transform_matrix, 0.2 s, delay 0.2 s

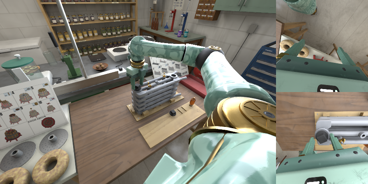R 478 -411 216, 0 0 -100, -5 -100 0, 51. L 298 399 289, -1 -1 -100, -1 100 -1, 110. Base. Head -46 40. Camera 137 -61 581, 53 -55 -65, -72 -69 0
right matrix: 0.999 -0.054 0.000 0.478 -0.054 -0.999 0.005 -0.411 0.000 -0.005 -1.000 0.216; gripper: 0.051
left matrix: -1.000 -0.008 -0.005 0.298 -0.008 1.000 -0.006 0.399 0.005 -0.006 -1.000 0.289; gripper: 0.110
base: 0.000 0.000 0.000
head: -0.804 0.704

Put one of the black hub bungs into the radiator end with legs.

right matrix: 0.984 0.179 -0.001 0.479 0.179 -0.984 0.002 -0.411 -0.001 -0.002 -1.000 0.216; gripper: 0.000
